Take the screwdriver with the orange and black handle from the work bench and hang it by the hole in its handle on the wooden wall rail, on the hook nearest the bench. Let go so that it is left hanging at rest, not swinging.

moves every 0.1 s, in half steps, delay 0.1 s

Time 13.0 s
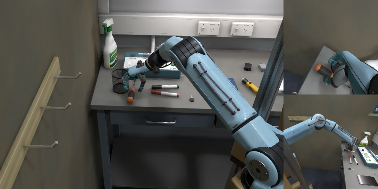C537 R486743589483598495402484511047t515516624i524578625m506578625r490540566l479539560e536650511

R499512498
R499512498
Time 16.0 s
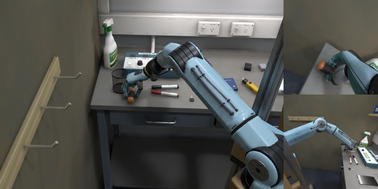C537 R484753589483598495402484511026t515525625i524567625m507566626r490540566l479539560e535656513

Rt502523493i499491497m499489495r500500497l500500498
Rt504536485i498485494m499483493l500500497
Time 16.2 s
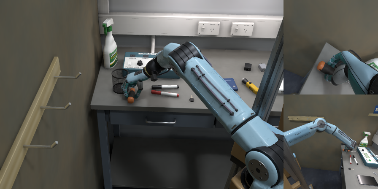C537 R484753589483598495402484511026t515525625i524566625m507566625r490540566l479539560e535656513

Rt504539483i497482494m499481492r500500497
Rr500500497l501500497
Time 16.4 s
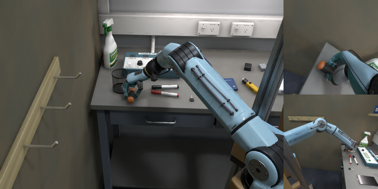C537 R484753589484598495402484511023t515528624i524566625m506566625r490540564l479539558e535656513

R502496499t504536484m499480492r500500497
R504492499r500500497l501500498
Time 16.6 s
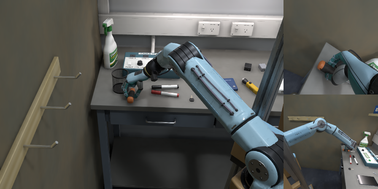C537 R484753589483598495402484511023t515528624i523566625m507566625r490540562l479539556e535656513

R506482500r500500497l500500498
R508472499
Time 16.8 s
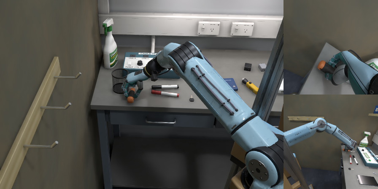C537 R484752589484598495402484511023t515528624i523566625m507566625r490540560l480539555e535656513

R510460498m498480491r500501497l500500498
R511450496
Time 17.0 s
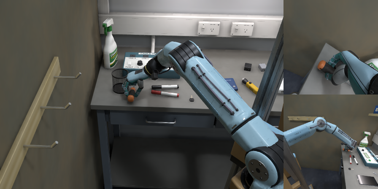C537 R485750589483598495402484511023t515528624i523566625m507566626r491540559l479539554e535655513

R511440494
R512430493497500499500r499501499l500501499
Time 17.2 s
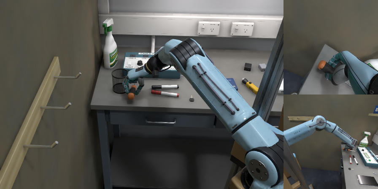C537 R486746589483598495402484512023t516528624i523567625m505566626r491541558l479539553e536652512

R514418491495502498500e502454476
R512406487492504496500
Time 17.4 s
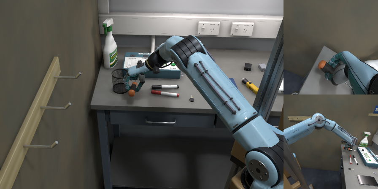C537 R487741588484599494402484512023t516528624i523567625m505566626r490541557l479540552e537649511

R510396479488506496500t503536484i499481493r500501499l500501499
R509388471483506494500
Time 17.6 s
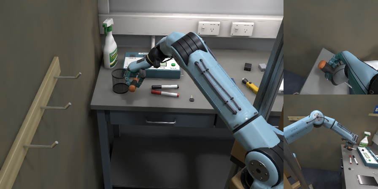C537 R487734587485599492402486513023t516528624i523567625m505566626r490541557l479540552e537645509

R508382463478508493500
R506378457475510490500
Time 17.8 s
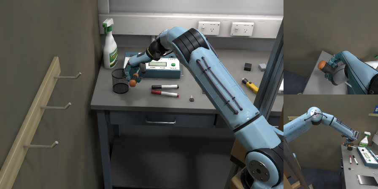C537 R488725585486598488402488516023t516528624i524566625m505566626r490542556l478541551e537640506

R503378450473512491500e498442454
R500382442472512489500
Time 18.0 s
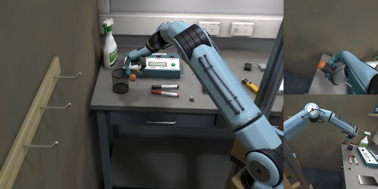C537 R488715581488598481402492519023t516528624i524566625m505566626r490542556l478541551e538635503

R499384439471512489500
R498386435470512488500
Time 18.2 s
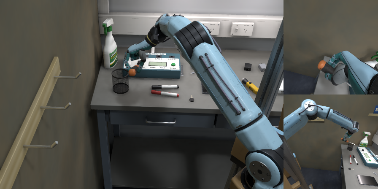C537 R488706576490596474403496523023t516528624i524566625m505566626r490542556l478541551e538630499

R496388431470512488500
R497390427470514488500
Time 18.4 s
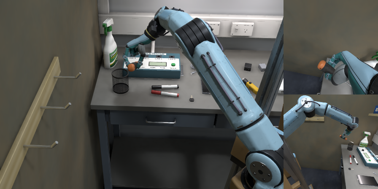C537 R488697571492594467404501527023t516528624i524566625m505566626r490542556l478541551e538625495

R495392421471514489500
R491394418471512489500
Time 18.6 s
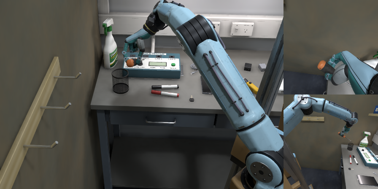C537 R488688565493591459405507530023t516528624i524566625m505566626r490542556l478541551e538621491

R488400413471512489500
R482406411470512488500e502462446
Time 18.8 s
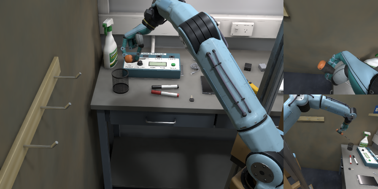C537 R487680558494588452406512533023t516528624i524566625m505566626r490542556l478541551e539617487

R479414408470512488500e501464444
R479420408470512488500t502536484r500501499l500501500e502466446
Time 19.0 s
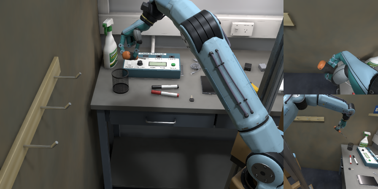C537 R485672551495584445408518535023t515528624i524566625m505566626r490542556l478541551e540613482

R477422408471512489500e505466449
R477426406469512490500e508468450
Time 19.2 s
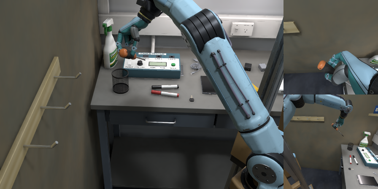C537 R483666543496579439410524536023t515528624i524566625m505566626r490542556l478542551e540610478

R477432406469512490500e509470450
R478438406471514489500
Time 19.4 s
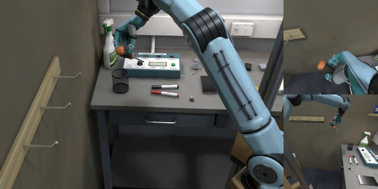C537 R481660535496574433412529537023t514528624i524566625m505566626r490543556l478542551e540608474

R478444404471514489500
R475448403471512489500
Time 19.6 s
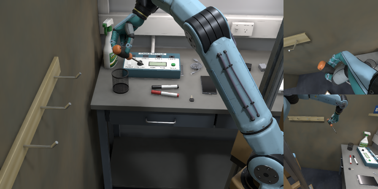C537 R479655527495568427414535538023t514528624i524566625m505566626r490543555l478542551e541605470

R473456403470512488500
R471464404470512488500
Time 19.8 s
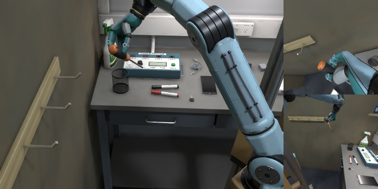C537 R477651519494562422417540538023t514528624i524566625m505566626r490543555l478542551e543602465

R470470407471512489500
R470478407471512489500
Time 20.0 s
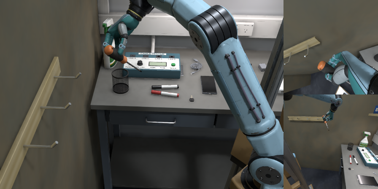C537 R474648512493555417420546537023t514528624i524566625m505566626r490543555l478542551e544601462

R470484413471512489500
R471490419471512489500
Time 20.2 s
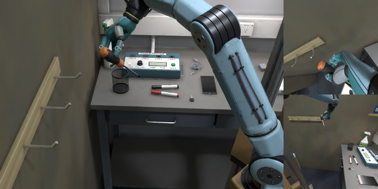C537 R471646504492549413422552536023t514528624i524566625m505566626r490543555l478542551e545599458

R474498429471514489500
R477504436471514489500
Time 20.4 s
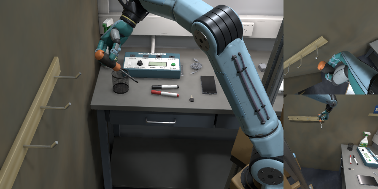C537 R469645498490541410425557534023t514528624i524566625m505566626r490543555l478542551e545598456

R480510445471512489500
R480510452471512489500
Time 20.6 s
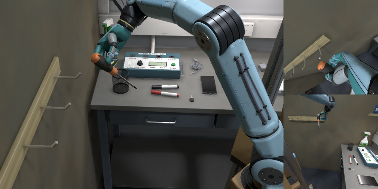C537 R466646493488534407428562532023t514528624i524566625m505566626r490543555l478542551e546597454

R483512459475510490500
R486512467478510491500
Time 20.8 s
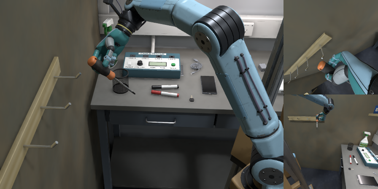C537 R464647489486527405431566529023t514528624i524566625m505566626r490543555l478542551e545597453

R490512474483508494500
R492510479485506495500
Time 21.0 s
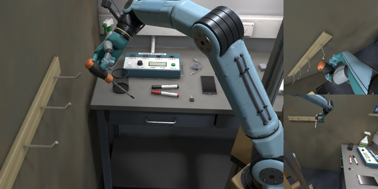C537 R463648486484522404433570527023t514528624i524566625m505566626r490543555l478542551e545597452

R495506485490504495500e491504493
R498504488
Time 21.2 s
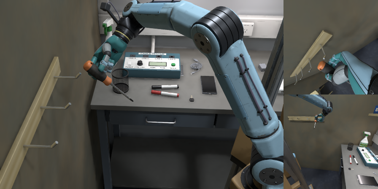C537 R462648485482518403435571525023t514528624i524566625m505566626r490543555l478542551e544597452

R500500494496502499500
Rt505536484i497481493m500480490
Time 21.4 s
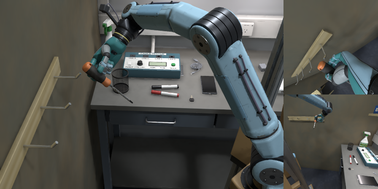C537 R462649484482517403436573524023t514528624i524566625m505566626r490543556l478542551e544598451

hold
hold
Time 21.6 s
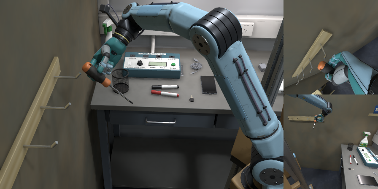C537 R462649484481516403436573524023t514528624i523566625m505566625r490543555l478542551e544598451

R502498499
R502498499499500498500
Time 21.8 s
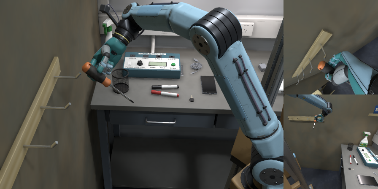C537 R462649484481516403435573524023t514528624i523566625m505566625r490543555l478542551e543598451

R500498500501498496500
R497500499
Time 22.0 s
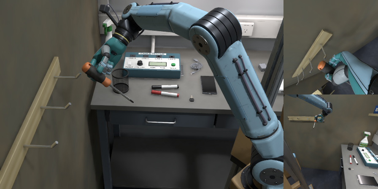C537 R461649484481515403436573524023t514528624i523566625m505566625r490543555l478542551e543598451

R496502499501498496500
R494502500501498496500
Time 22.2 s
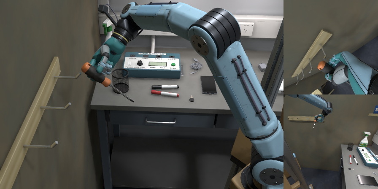C537 R461649484482516403437574524023t514528624i523566625m505566625r490543555l478542551e543598451

R494500500500498494500
R494500502500496494500
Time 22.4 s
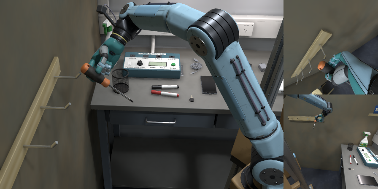C537 R460649484483516403437574523023t514528624i523566625m505566625r490543555l478542551e542599452

R496500501
R496502501499498496500
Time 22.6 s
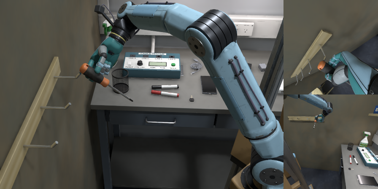C537 R460650484484516403439576523023t514528624i523566625m505566625r490543555l478542551e541599452

R496500501499498496500
R498500501
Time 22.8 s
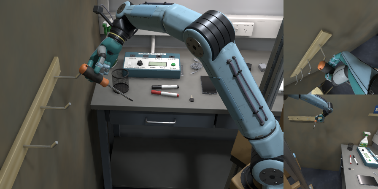C537 R459650484485516402439576522023t514528624i523566625m505566625r490543555l478542551e540600453

hold
hold
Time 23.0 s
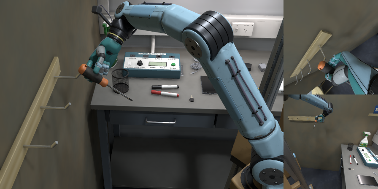C537 R459650484486516402440577522023t514528624i523566625m505566625r490543555l478542551e539601453

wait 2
R501498497
hold
R501500497
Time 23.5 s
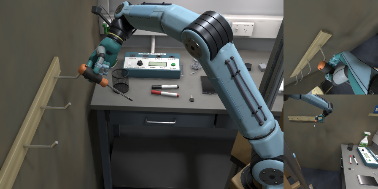C537 R459650484486516402440577521023t514528624i523566625m505566625r490543555l478542551e539601453

R501500497
R501500497
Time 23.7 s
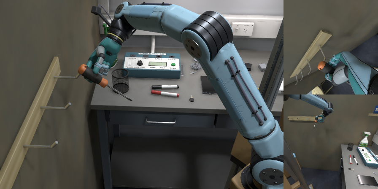C537 R458650484486516402440577521023t514528624i523566625m505566625r490543555l478542551e539601453

R499500498
hold
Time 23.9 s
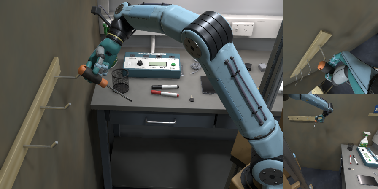C537 R458651484486516402440577521023t514528624i523566625m505566625r490543555l478542551e539601453

R500502500t503536485m501480490
R500502500
